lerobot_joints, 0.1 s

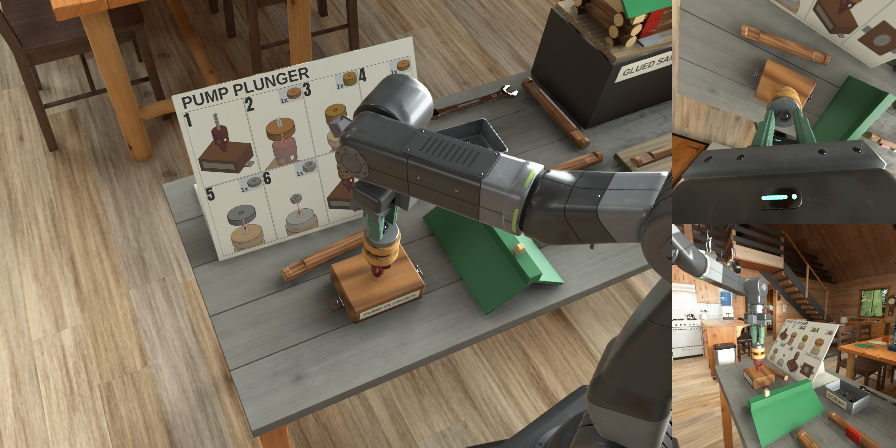R joints -23 17 82 0 80 3, 479 109 188, 0 0 -100, 34 -94 0, 27. Torso joints 355. Base. Camera 42 487 952, 50 -33 -80, -55 -83 1
{"j1.pos": -23.1, "j2.pos": 17.3, "j3.pos": 82.2, "j4.pos": 0.1, "j5.pos": 80.4, "j6.pos": 3.2, "grip.pos": 25, "t1.pos": 355.0, "forward.pos": 0.0, "left.pos": 0.0, "turn_left.pos": 0.0}

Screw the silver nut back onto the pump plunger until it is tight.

{"j1.pos": -23.1, "j2.pos": 17.5, "j3.pos": 82.0, "j4.pos": 0.1, "j5.pos": 80.6, "j6.pos": -23.8, "grip.pos": 25, "t1.pos": 355.0, "forward.pos": -0.1, "left.pos": 0.0, "turn_left.pos": 0.0}
